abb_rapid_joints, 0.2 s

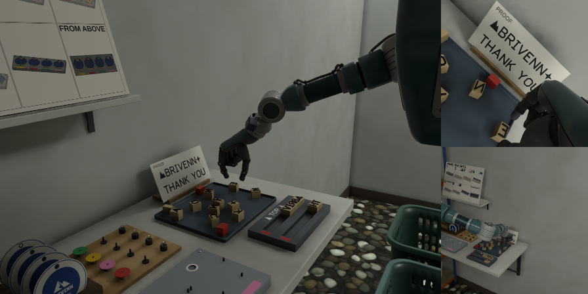R joints 25 71 -48 87 64 -32 14, 524 -423 54, 0 1 -100, 100 6 0, 18, tips 15 23 125, 15 70 126, 7 43 74, -10 40 66, -21 39 60. Torso joints 779. Base. Camera 87 390 412, 49 -83 -29, -87 -50 -3
MoveAbsJ [25.5,71.1,-47.9,86.6,64.4,-32.4,13.6], vmax, fine, tool0;
g_MoveTo 18.2;
Set_thumb [14.9,23.3,124.8];
Set_index [15.1,69.8,125.8];
Set_middle [6.5,43.2,73.9];
Set_ring [-10.3,39.9,65.7];
Set_little [-21.3,39.3,59.9];
Set_torso [778.7];
Set_base [0.0,0.0,0.0];

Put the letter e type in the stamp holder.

MoveAbsJ [23.5,70.5,-44.9,86.7,64.2,-33.3,12.7], vmax, fine, tool0;
Set_thumb [15.2,24.0,124.8];
Set_index [15.0,69.8,125.7];
Set_middle [6.5,43.3,73.9];
Set_ring [-10.4,39.8,65.7];
Set_little [-21.3,39.7,59.1];
Set_base [-0.1,0.1,0.0];
